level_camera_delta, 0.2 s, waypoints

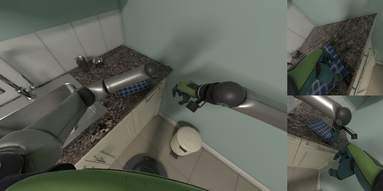R 166 408 286, -7 99 13, -46 -14 87, 18, tips 15 23 125, 15 69 126, 6 43 75, -10 40 66, -21 39 59. L 26 508 495, -1 100 1, 22 1 -98, 19, tips 15 -23 124, 15 -70 125, 6 -43 72, -10 -41 63, -22 -39 59. Camera 533, 0 80 60, 100 0 0

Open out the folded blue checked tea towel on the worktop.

Rt500500500i500500500m500500500r500500500l500500500 L500500500500500500499t500499500i500500500m500500502r500500503l501500500
